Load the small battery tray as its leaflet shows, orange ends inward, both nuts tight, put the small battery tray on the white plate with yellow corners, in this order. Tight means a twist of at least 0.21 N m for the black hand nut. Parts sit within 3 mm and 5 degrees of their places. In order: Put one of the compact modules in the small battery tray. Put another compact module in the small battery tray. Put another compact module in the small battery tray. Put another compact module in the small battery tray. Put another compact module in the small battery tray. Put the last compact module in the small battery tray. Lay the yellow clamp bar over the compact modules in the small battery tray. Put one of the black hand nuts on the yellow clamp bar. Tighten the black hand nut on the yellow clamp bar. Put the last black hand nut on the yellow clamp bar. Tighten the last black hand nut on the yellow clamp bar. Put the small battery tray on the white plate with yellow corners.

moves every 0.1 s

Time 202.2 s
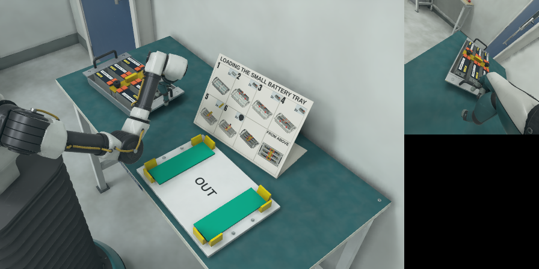C544 R462739549500600500445500583032t515514625i515579625m506544574r490540566l479540559e437728474

R495498509500498500500
R492498518500495500500
R489499526500493500500
R488501529500493500500
R488503530500493500500
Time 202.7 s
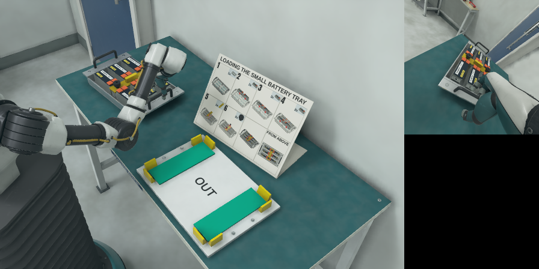C544 R458740560500600499437500578032t515514625i515579625m506544574r490540566l479540559e433723484

R488506528501493499500
R491509521501495499500
R493511514501496500500
R496508507
R497505503
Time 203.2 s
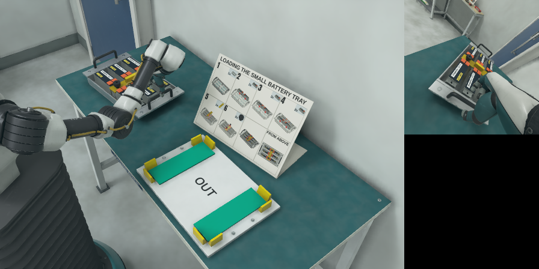C544 R455745568500600500432500573032t515514625i515579625m506544574r490540566l479540559e428718492

hold
hold
hold
Rt501501500i500501500
Rt516507500i501511500m500500506r500500501
Rt542529493i503532495m498510532r500500517l500499506
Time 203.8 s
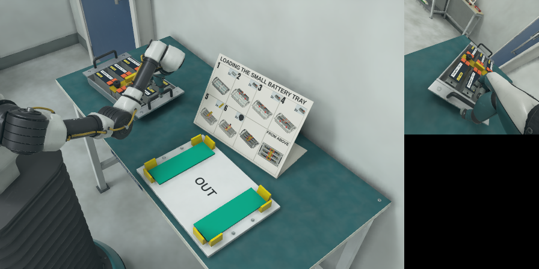C544 R455745569500600500432499573032t525518625i515587625m506543579r490540567l479539560e428718492

Rt552551477i506546485m497553550r496526548l496507530
Rt534565461i508547475m498597527r493578546l487542544
Rt502562456i508527483m500595492r493597513l479575522
Rt486540470i506512490r497573482l486572494
Rt489515489i503506494m501513490r500522488l495531489
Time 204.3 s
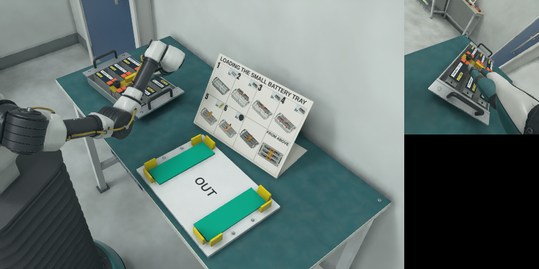C544 R455745569500600500432499573029t562601575i526639602m504651605r483638604l459615593e428718492

Rt494503499i501496502m501497502r500504497l500509493
Rt500499502i498473512m500477513r501490507l501498501
Rt503497503i497451510m500455512r502470510l504486506
Rt504495504i498456500m500448501r503451504l507466506
Ri499470492m500461492r503456494l506463499
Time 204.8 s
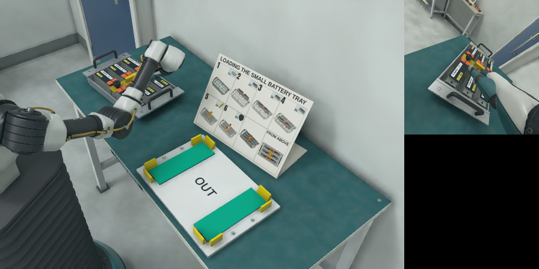C544 R455745569500600500432499573000t563598578i523593611m504603619r485604615l464597599e428718492

Rt502498501r502476493l504473494
Rt501499501
Rr500497498l501495497
R499501499l501497498
R499513499499500499500
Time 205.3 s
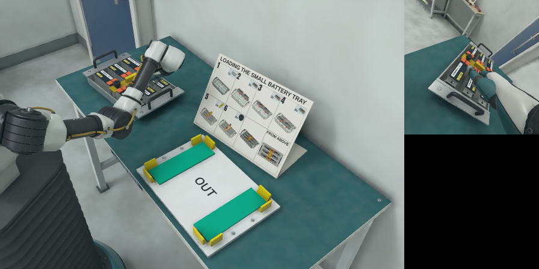C544 R455746569500600500432500573000t564596580i523580605m504585611r487579606l468569592e428718492

R498526499
R498531499
R498529499
R499523499
R500518498
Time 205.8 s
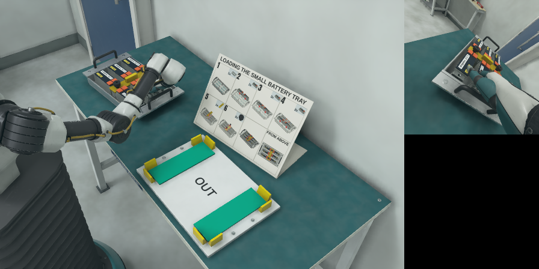C544 R455761568500600499432501573000t564596580i523580605m504585611r487579606l469569591e426722491

R503510495
R505505492
R506502491
R507499491
R505498494
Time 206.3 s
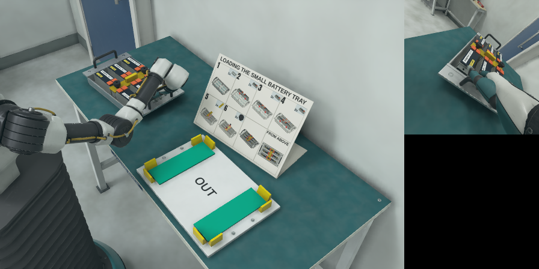C544 R459763565500600499432501573000t564596580i523580605m504584611r487579606l469569591e428723488

R502497496
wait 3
Rl499500499
hold
hold
Rl500499500
hold
hold
Ri499487493m501485492r501486492
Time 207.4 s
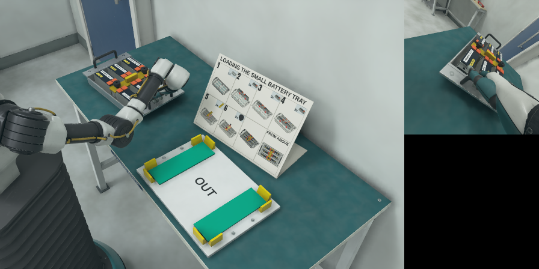C544 R459763564500600499432501573000t564596580i523580604m504584611r487578605l468569591e429723488

hold
R500496499i500488492m500486492r500487492
R500495500i500490491m500489490r500489490
R500493500i500491491m500490489r500491490
R500490501i500492490m500492489r500492489
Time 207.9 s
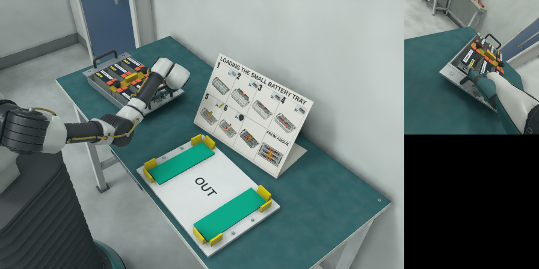C544 R459763564500600499431501573000t564596580i522560591m505562595r488557590l468569592e429723488

R500486502i500494490m500493489r500494489
R499481503i500494490m500493488r500500501l500499499
R498474500i500501502m500493488
R496465497504502499500m500494487r500502503
R493457492504504500500i500499499m500500499r500499499l501494495
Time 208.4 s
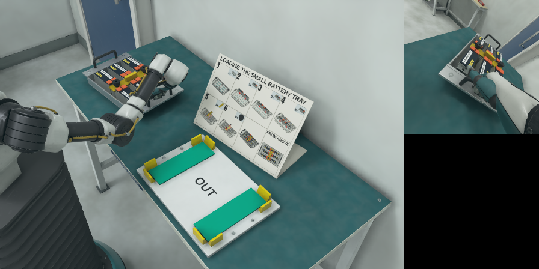C544 R458758564501600496432504574000t564596580i522557587m505552579r488555588l468570592e428723488

R491453486504505500500t499501499i500499498m500499499r500499498
R491450480505506500500t498501499m500499498
R492448475506508499500i500498497m500499498r500498497l500494495
R493448470506510499500t497501500i500498497
R494451466506510500500t495502499m500499498
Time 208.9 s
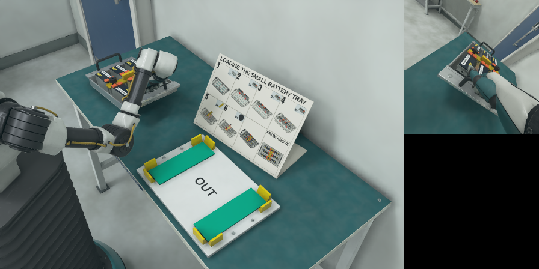C544 R451742553500600493441505580000t561597579i523556585m505552580r487554585l468567590e428729482

R495457465507510500500t495502499m500499497r501498498l501495496
R497466468507509499500t495502499i500498497
R498473474507507499500t496501499m500499497r501499498
R499478481507505499500
R500481488507504499500m500499497
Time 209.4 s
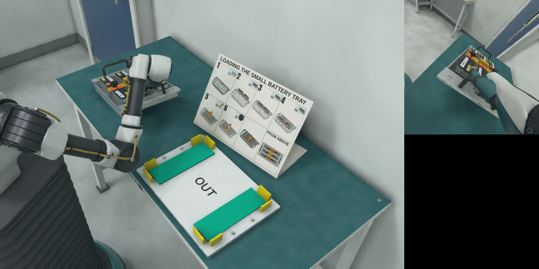C544 R450736540499600493449505586000t554600578i522556584m505552577r488553584l468566589e434734469

R500482494r500499498
hold
Rm500499497r500499498
hold
Ri500498497r500499498
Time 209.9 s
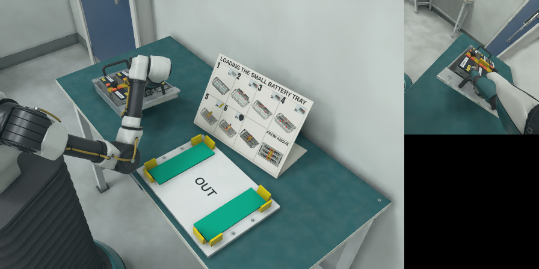C544 R450737540499600493449505586000t554600577i522555584m505552577r488553583l468566589e434734468

B497497499
Rr500499498 B491492498
B484486496
Rr500499498 B477480494
B472475493
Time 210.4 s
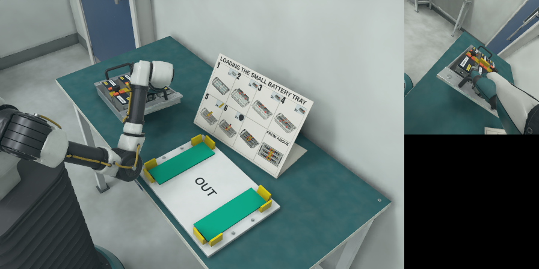C544 R452737532499600492450506587000t554600577i522555583m505552577r488553582l469566589e437735459

B468472492
Rm500499497r500499498 B466470491
B464468491
B464469491
Rr500499498 B465470491
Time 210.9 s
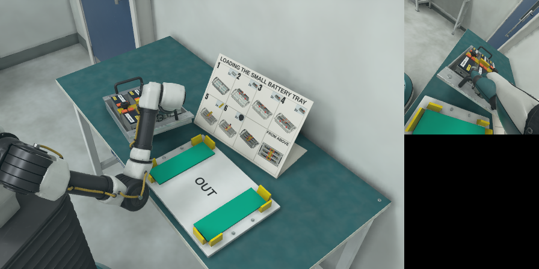C544 R464737501499600493454506588000t554600577i522555583m505552576r488553582l469566589e444734433

R500481499 B468472492
B472475493
Rr500499498 B477480494
B483485496
B489490498
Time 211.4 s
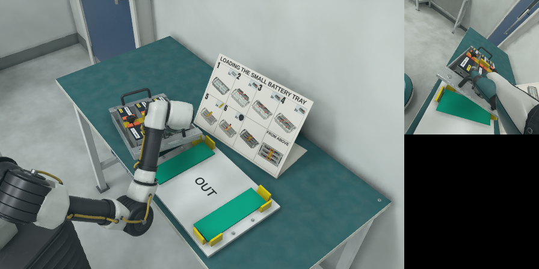C544 R470737482498600493456505590000t554600577i522555583m505551576r488552581l469565589e449735413

Rm500499497r500499498
hold
hold
Ri500499497r500499498
hold
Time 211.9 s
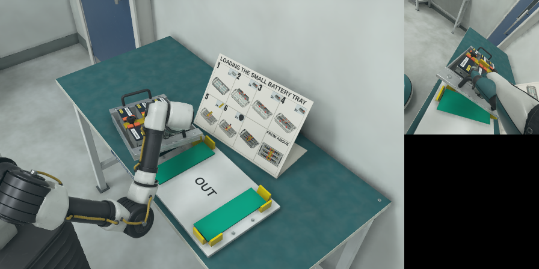C544 R470736482499600494456505590000t554600577i522555582m505551575r488552580l469564589e450734411

Rm500499497r500499498
hold
Rr500499498
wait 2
R495496495504503499500r500499498
R493494491507506498500
R493490483508507498500i500499497r500499498
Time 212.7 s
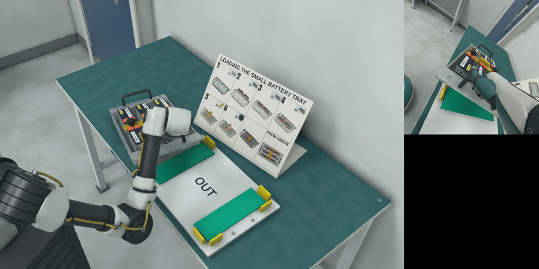C544 R469740480498600494460504592000t554600577i522554581m505551574r488552579l469565588e449737407

R496473478508505498500i500499497m500500497r500499498
R504473470
R514476467507501498500
R523482471507498498500
R529483479507495498500
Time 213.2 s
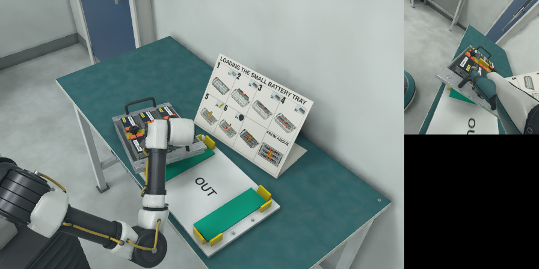C544 R474737466499600495460504591000t554600577i522554580m505551573r488552579l469565588e461731386

R531482486507494499500
R531483489506494499500
R532482493506493499500
R533482497507492499500
R534482499507492498500
